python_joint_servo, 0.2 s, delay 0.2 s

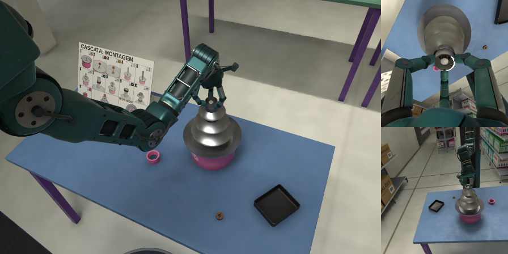R joints 16 30 82 19 -78 153, 584 -105 1030, -2 1 -100, -97 -24 1, 35, tips 0 -29 151, 25 15 152, -17 10 149. Torso joints 836. Camera -120 -413 1781, 57 32 -75, 42 -91 -7
arm.servo_j([0.277, 0.528, 1.438, 0.335, -1.365, 2.663])
arm.gripper.move(0.035)
arm.move_thumb(0.000, -0.029, 0.151)
arm.move_index(0.025, 0.015, 0.152)
arm.move_middle(-0.017, 0.010, 0.149)
torso.move(0.836)

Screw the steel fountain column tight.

arm.servo_j([0.236, 0.504, 1.479, 0.120, -1.299, 2.966])
arm.gripper.move(0.021)
arm.move_thumb(0.000, -0.002, 0.139)
arm.move_index(-0.008, -0.006, 0.130)
arm.move_middle(0.007, -0.004, 0.133)
